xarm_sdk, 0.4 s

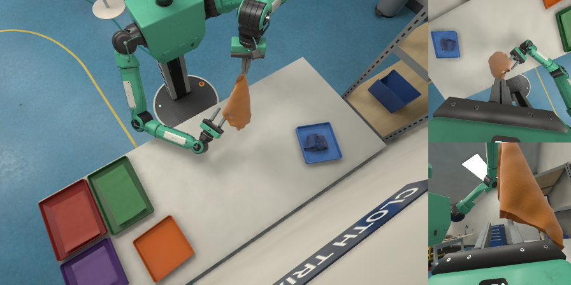R 578 -7 1009, -31 83 47, 94 34 0, 37. L 611 62 1321, 12 -8 -99, -57 -82 0, 2. Base. Camera 1022 -309 2015, -31 17 -94, 52 85 -1
right.set_servo_cartesian([578.3, -7.2, 1009.1, 0.5, -62.0, -70.3])
right.set_gripper_position(287)
left.set_servo_cartesian([610.9, 61.8, 1320.7, 180.0, -8.1, -34.5])
left.set_gripper_position(12)
base.move(0.0, 0.0, 0.0)

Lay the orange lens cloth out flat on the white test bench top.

right.set_servo_cartesian([566.0, 33.0, 1029.2, 0.4, -61.9, -69.7])
right.set_gripper_position(261)
left.set_servo_cartesian([610.6, 62.8, 1320.8, 180.0, -8.1, -34.5])
left.set_gripper_position(0)
base.move(0.1, 0.3, 0.0)
